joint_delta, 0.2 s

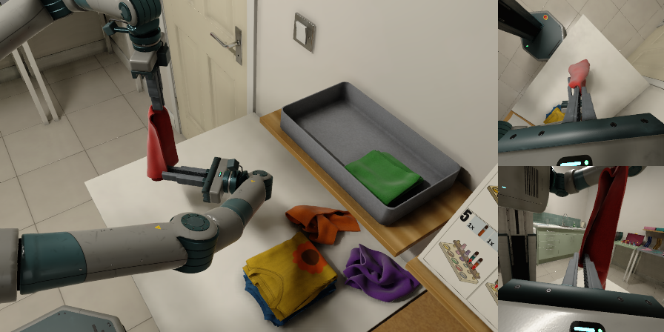R joints 70 14 -99 46 -11 98 -115, 558 20 214, -71 71 -3, 71 71 0, 12. L joints 103 23 -82 97 103 -101 36, 580 62 421, 0 0 -100, 65 76 0, 5. Torso joints 781. Base. Camera 298 -794 1115, 37 58 -73, 84 -54 0

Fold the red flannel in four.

L500500500500500500500502 B500500500
